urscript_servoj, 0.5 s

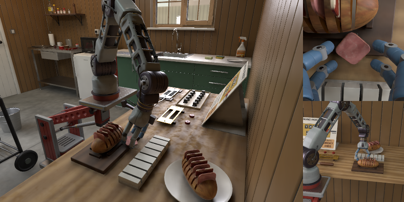R joints 33 40 99 -14 58 -119, 685 -324 38, -34 -2 -94, -7 100 1, 60, tips 19 -38 146, 18 38 146, -18 38 146, -18 -37 146. Torso joints 405. Camera 1030 -850 446, -42 83 -37, 89 45 1
servoj([0.5818, 0.7027, 1.7253, -0.2394, 1.0058, -2.0701])
rq_move(133)
set_thumb([0.019, -0.038, 0.146])
set_index([0.018, 0.038, 0.146])
set_middle([-0.018, 0.038, 0.146])
set_ring([-0.018, -0.037, 0.146])
set_torso([0.405])

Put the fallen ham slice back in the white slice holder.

servoj([0.5860, 0.7150, 1.7349, -0.2443, 0.9845, -2.0668])
rq_move(132)
set_ring([-0.018, -0.038, 0.146])
